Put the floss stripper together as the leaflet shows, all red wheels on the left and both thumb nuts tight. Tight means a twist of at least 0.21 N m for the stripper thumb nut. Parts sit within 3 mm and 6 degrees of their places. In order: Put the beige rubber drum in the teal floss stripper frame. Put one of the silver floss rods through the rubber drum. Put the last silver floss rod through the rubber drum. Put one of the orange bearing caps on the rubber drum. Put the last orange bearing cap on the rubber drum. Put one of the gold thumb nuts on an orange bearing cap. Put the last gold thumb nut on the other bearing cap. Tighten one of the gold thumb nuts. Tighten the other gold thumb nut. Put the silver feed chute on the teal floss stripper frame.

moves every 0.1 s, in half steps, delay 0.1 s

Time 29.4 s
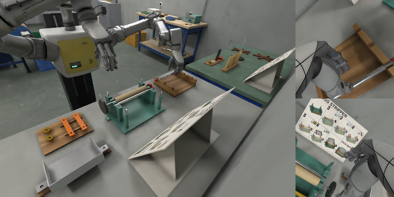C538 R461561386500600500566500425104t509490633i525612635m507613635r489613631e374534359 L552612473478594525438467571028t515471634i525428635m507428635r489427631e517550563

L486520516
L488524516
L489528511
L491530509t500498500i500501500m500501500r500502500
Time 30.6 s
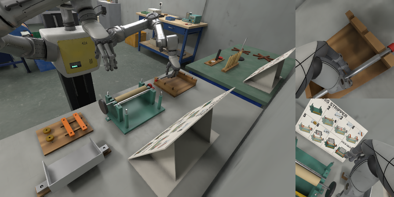C538 R461561386500600500566500425104t509490633i525612635m507613635r489613631e374534359 L549623478478594525438467571010t516463635i525437636m507437636r489437632e515552567

Lt501491497i499503498m500501499r500502499
Lt501487496i499505498m500503499r500503499
Lt501488496i499505498
Lt501488496i499506498m500503499r500503499
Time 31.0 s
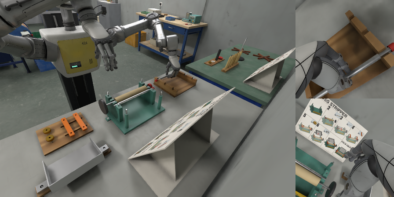C538 R461561387500600500566500425104t509490633i525612635m507613635r489613631e374534359 L549623478478594525438467571009t516462634i525437635m507437635r489438632e515552567

Lt501489497
L496496500t501489497
L496484500t501489497
L494468501t501489496
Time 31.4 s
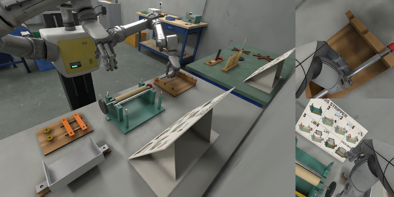C538 R461561386500600500566500425104t509490633i525612635m507613635r489613631e374534359 L549623478478594525438467571009t516462634i524437635m507437635r488438632e515552567

L496460500t501489496
L498462500t501489497
L498476498t501489497
L498490498t500489497
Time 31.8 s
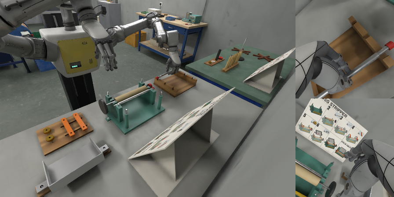C538 R461561387500600500566500425104t509490633i525612635m507613635r489613631e374534359 L549615478478594525438467571009t517462634i524437635m507437635r488439632e514550567

Lt500489497
Lt500489497
Lt500489497
Rr500499500 Lt500489497
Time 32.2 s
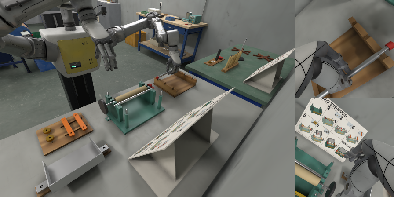C538 R461561387500600500566500425104t509490633i525612635m507613635r489613631e374534359 L549615478478594525438467571009t517462634i524437635m507437635r488439632e515550567

Rr499479500 Lt500489496
Ri501500500r499445485 Lt500489496
Rr500437458 Lt500489496
Rr501456444 Lt500490497
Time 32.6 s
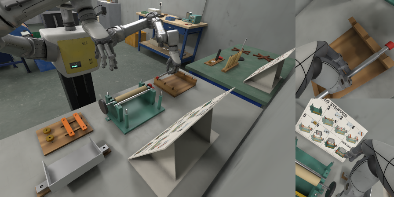C538 R461561386500600500566500425104t509490633i526612635m507613635r488558615e374534359 L549615478478594525438467571009t517462634i524437635m507437635r488439632e515550567

Rr502485458 Lt500490497
Rr501498481 Lt500490497
Rr501500494 Lt500489497i500506498
Rt501504501i500498501m500498500 L496494500t500489497
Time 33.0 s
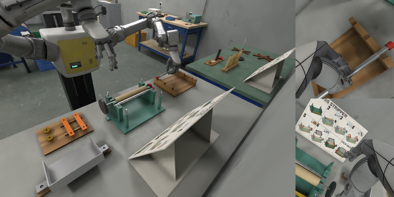C538 R461561387500600500566500425104t509490633i526612635m507613635r489543573e374534359 L549615478478594525438467571009t517462634i524437635m507437635r488439632e515550567

R494500499500506500500t501507501i500494501m500495500r500500499 L496484500500506502500t500489497
R487504496500512500500t501509500i500491500m500492500e495486505 L498472500502512502500t500489497
R483510490500522500500t502510500i500492499m500490500e485468512 L498450498502520502500t500489497
R476514485500534500500t502510500m500489500e484460516 L496432497504530503500t500489496
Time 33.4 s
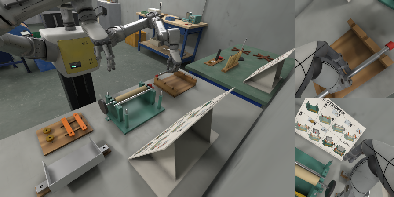C538 R460562385500600500559500419087t510500634i526602636m506604635r489543572e372531361 L549610478479594528445465576009t516462634i525437635m507437635r488439632e515549566

R467518480500548500500t502510500i500495499m500489500e489458522 L489422489507544505500t500490496
R463524478500560500500t502510500i500493500m500489500e491450527 L481426476509554507500t500490496r500503499e520482453
R461526475498566500500t502511500i500490500m500489500e496444535 L465450460511560507500t500490497
R458526473498568500500t502510500i500489500m500489500e499444538 L449474448513564504500t500490497
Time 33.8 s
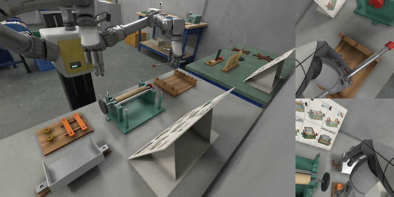C538 R454567381500600500527500404066t512511634i526595635m506592635r489543572e370523364 L547597475487592538472460587009t517462634i525437635m507437635r488439632e517547562

R456528471500568500500t502510500i500489500m500489500e503450538 L442490443514566502500t500490497
R456528473500568500500t501509500i500489500m500489500e509456539 L440496441514564502500t500489497
R457530475500568502500t501507500i500489500m500495500e515460540 L438500441512564501500t500489497
R457530475500570502500t500502500i500495500m500496500e519464540 L440498441512564499500t500490497
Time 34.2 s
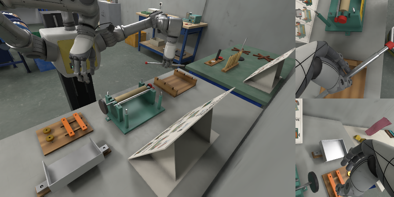C538 R445575374501600500469500405038t514524634i526579635m506577635r489543572e370510375 L534595461510586549522450584009t517462634i525437635m507437635r488439632e524546542

R457528475500570502500t500498500i500499500m500499500e521478526 L441498445512564499500t500490497
R457530477500568500500t500505499i500498500m500495499r500500499e521502505 L439498445512564497500t500490497
R459530475500568500500t500500501i500499500m500499500 L439498447511564495500t500490497
R458530473500568502500t500502500m500499500 L439498447509564493500t500490497
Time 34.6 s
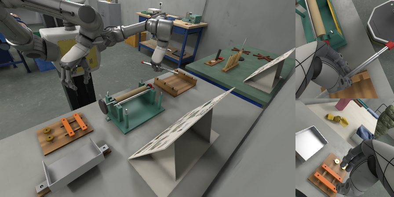C538 R437580369501600500430500429033t515526634i526577635m506574635r489543571e372507378 L524595450534582546553443563009t517462634i525437635m507437635r488439632e526545529

R456532473500568502500i500499500m500502500 L439498449509564491500t500490497
R458532473500568500500r500500501 L440498451507564491500t500490497
R459530475500566500500e497528474 L440498451505564491500t500490497e493494426
R461528477500562502500e493524477 L442496453505564489500t500490497
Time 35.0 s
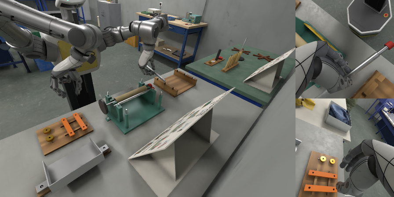C538 R429587362500600499404500474033t515526634i526575635m506576635r489543571e372513372 L512596438558576528571436528009t517462634i525437635m507437635r488439632e526545512

R466522482500552500500e489524479 L442496455504564487500t500490497
R472518485502540500500e488522481 L444498453502564488500t500490497m499503499
R481510490502528500500 L446498452499564488500t500490497
R489504495500516500500 L446496454497564488500t500490497
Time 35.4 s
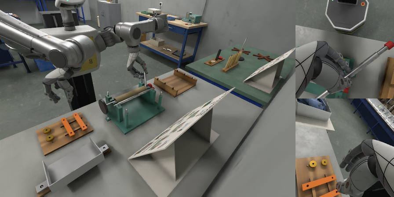C538 R422592358500600500400500510033t515526634i526575635m506576635r489543572e368517368 L501595426572570498569429490009t517462634i525437635m506437635r488439632e524543498

L448496456497564488500t500490497
R498500502500502500500 L450498456497564488500t500490497i499507498
L452498456495560491500t500490497
L457500459493556493500t500490497
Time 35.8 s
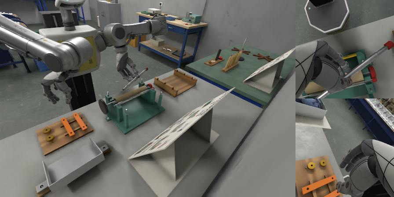C538 R421593357499600500401500515033t515526634i526575635m506576635r489543572e367518367 L490595414568563462551423462009t517462634i525436636m506437635r488440632e521545488

L466516470493546493500t500490497e500518484
L473534481493534495500t500490497
L485538492496518499500t500490497
L496532499500506500500t499490497
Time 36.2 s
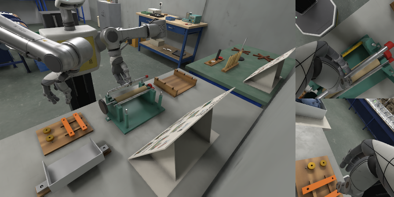C538 R421593357500600500401500515033t515526634i526575635m506576635r489543572e367518367 L482600406555558440534419453009t517462634i525436636m506437635r488440632e521548484

L500518500t499490497
L498504502t499490497
Lt499490497
Lt499490497
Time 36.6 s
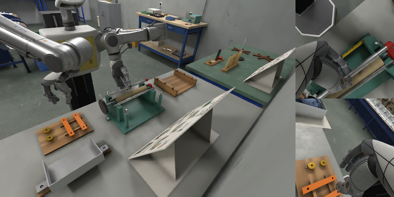C538 R421593357500600500401500515033t515526634i526575635m506576635r489543572e367518367 L482603406554558439534419452009t517462634i525436636m506437635r488440632e521551483

Lt499490497
Lt499490497
R498498502 L500498502t499490497
R497496504 L500498504t499490497
Lt499490497
Lt499490497
Lt499490497
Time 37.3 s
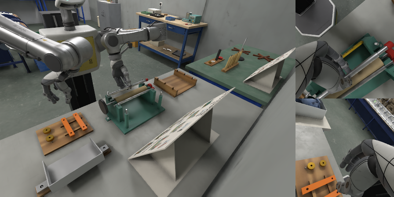C538 R421593357500600500401500515033t515526634i526575635m506576635r489543572e367518367 L483603406554558440534419452009t517462634i525436636m506437635r488440632e521552483

Lt499490497
L500502502500502498500t499490497
L502508502t499490497
L502512504500502498500t499490497i498508497
L500516504502502498500t499490497
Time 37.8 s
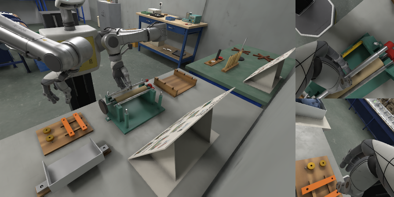C538 R421593357500600500401500515033t515526634i526575635m506576635r489543572e367518367 L483605406554558439533419452009t517462634i525436636m506437635r488440632e522552483

L499516504t499490497
L498514502t499490497
L498508500t499495499i500504499m500502499r500501499
L498504502t500501500i501500500m500500501r500499500
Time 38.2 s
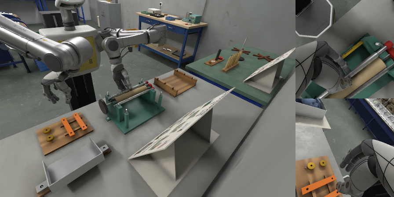C538 R421593357500600500401500515033t515526634i526575635m506576635r489543572e367518367 L483609407554558439532419451009t517462634i524437635m506437635r488440631e522555483

Li500499500m500499500
Lm500499500r500499500
Lt500501500i499500500m500499500r500499500
Lt500502500i500500499m500499499r500498500
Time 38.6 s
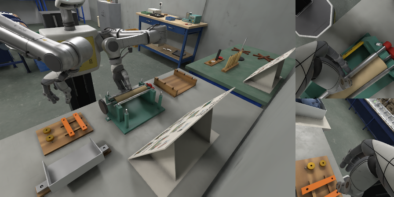C538 R421593358500600500401500515033t515526634i526575635m506576635r489543572e367518367 L483609407554558439532419451012t516463634i525434636m506435636r488439631e522555483

L500498500t499505500i500496499m500495499r500495500
Lt499506500i500494499m500492499r500491500
Li500495499m500492500r500491500
hold
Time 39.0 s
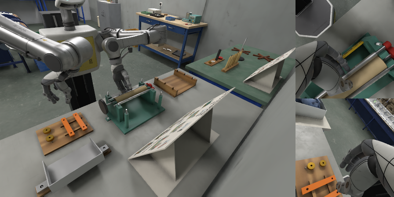C538 R421593357500600500401500515033t515526634i526575635m506576635r489543572e367518367 L483609406554558439532419451023t515468634i525428635m506429635r488432631e522555483

Lt500501500i500500501m501500500r500498500
Li500501501m500502500
Li500502500
hold
Li500501500m500501500
hold
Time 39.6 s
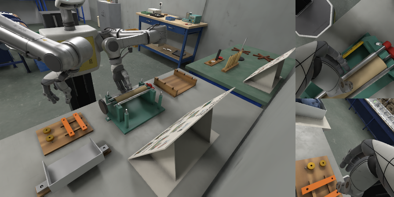C538 R421593357500600500401500515033t515526634i526575635m506576635r489543572e367518367 L483609406554558439532419451025t515470634i525428635m506428635r488428631e522555483

hold
hold
R500500502500504500500 L493490509i500501500
R502502504500512500500 L486478518
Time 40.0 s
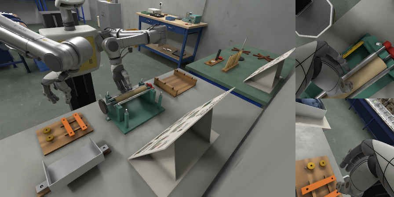C538 R421593357500600500401500515033t515526634i526575635m506576635r489543572e367518367 L483609407554558439532419451025t515470634i525429636m506429635r488428631e522555483

R502504504500522500500 L477452525
R501506506500532500500 L480430531
R501510506500544500500 L513430543509490507500
R503512508500554500500 L555442554520478516500
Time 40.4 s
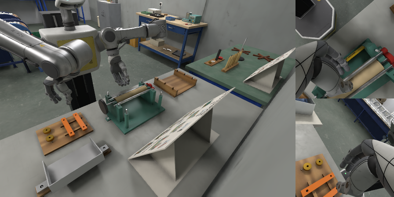C538 R421594358499600500408499539033t515526634i526575635m506576635r489543572e368521365 L481596414555560442534421450024t515470634i525429636m506429635r488428631e521546488

R507514509500560500500e497516488 L583464564525470523500
R507516509500564498500e489512489 L596484573526466529500
R507516509500566498500e477526479 L600494576524464531500
R505516509500566500500e467534474 L598494578522464532500
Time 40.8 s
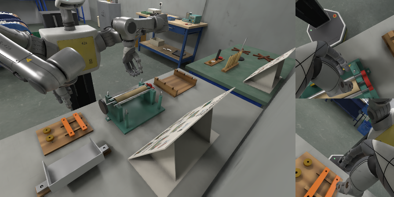C538 R423598360499600500436500577033t515526634i526575635m506576635r489543572e364524362 L500592430551579467561440448024t515470634i525429636m506429635r488428631e526544507

R505516505500566498500e460538473 L598494578520464532500
R505516507500568498500e455534475 L601492580518464534500
R505516509502568498500 L603494580517464536500
R507516509502566498500 L604496578513464537500e501512556
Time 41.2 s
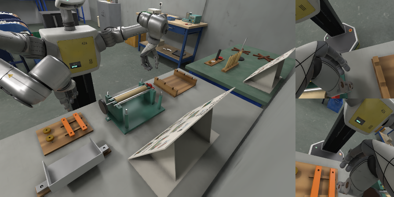C538 R424602361498600500475500597033t515526634i526575635m506576635r489543572e357529359 L518591445536592487583462459024t515470634i525429636m506429635r488428631e527546521

R507518509500566498500e446524487 L607496579510462535500
R505516509500566498500 L602494578508464535500
R503514508500566498500 L585496568506468532500
R505514507500566496500 L569498554503474524500
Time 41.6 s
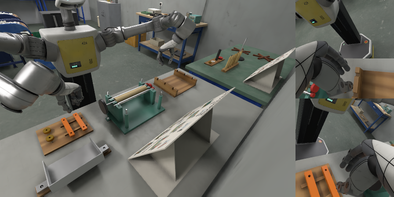C538 R425606363498600500525500597033t515526634i526575635m506576635r489543572e346532357 L539591462511599499598489482024t515470634i525429636m506429635r488428631e527549532

R505514507500564496500 L547500538502482516500
R503516508502558498500e454512500 L527500523501490508500e501500496
R501526508500548498500e465518496 L513500510500496502500
R501538506500538496500e477516497 L502498502500498500500
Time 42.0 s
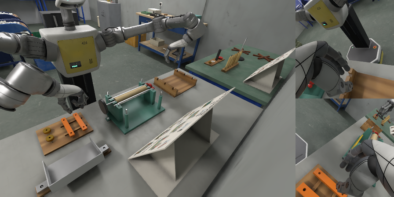C538 R427609365499600501565500576033t515526634i526575635m506576635r489543572e335533357 L548591469499600500600501493024t515470634i525429636m506429635r488428631e527551534

R499538504500522496500
R498532500500508498500
R498518500
hold
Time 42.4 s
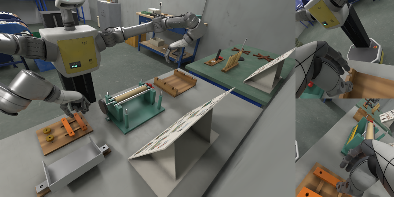C538 R427617365500600501575500566033t515526634i526575635m506576635r489543572e332536356 L548591469499600500600501494024t515470634i525429636m506429635r488428631e527551534

hold
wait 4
L496498500
hold
hold
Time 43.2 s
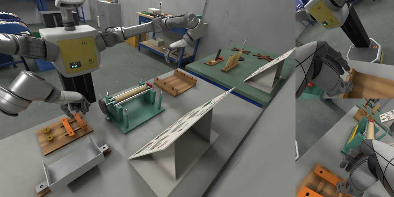C538 R427617365500600501575499566033t515526634i526575635m506576635r489543572e332536356 L548591469499600500600501493024t515470634i525429636m506429635r488428631e527551534

hold
R498514500
R496528499
R496536497500502500500
R496538499t500501500i500499500m500499500
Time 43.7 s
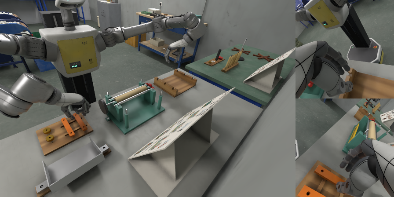C538 R427621365500600501575499566033t515526634i526575635m506576635r489543572e332538356 L548591469499600500600501494024t515470634i525429636m506429635r488428631e527551534

R496532500t501504500i500496500m500496500
R496526500i500496500
R498514500498500498500t501504500i500495500m500496500
Rt500503500i500495500m500496500
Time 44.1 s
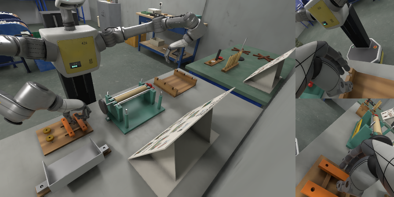C538 R426628365500600501576499565027t515529634i526572635m506573635r489543572e333541354 L548591469499600500600501493024t515470634i525429636m506429635r488428631e527551534

Rt500503500i500495500m500496500
Rt500503500i500495500m500496500
Rt500503500i500495500m500496500
Rt500499500i500499500m500496500
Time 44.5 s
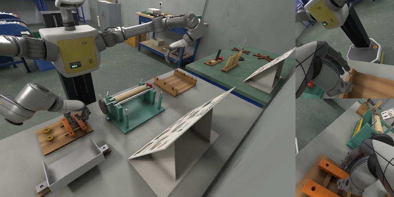C538 R426629365500600500576500565019t516532634i526567636m506568635r489543572e333541354 L548591469499600500600501494024t515470634i525429636m506429635r488428631e527551535

Ri500499500m501500500
Rt501506499i499496499m500499499r500500499
Rt501514497i499493498m500497498r500500497
Rt502517495i499492497m499493497
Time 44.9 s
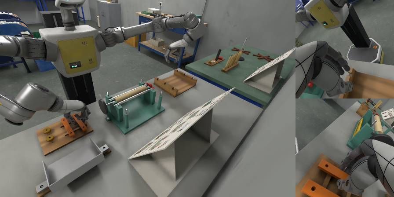C538 R426629365500600500576500565016t516533634i526565636m507567635r489543571e333541354 L548591469499600500600501494024t515470634i525429636m506429635r488428631e527551534

Rt501515495r500500497
R498496502t501515495i498491497m500493497r500500497
R498484502t501515496r500500497
R498470502t501515496r500500497
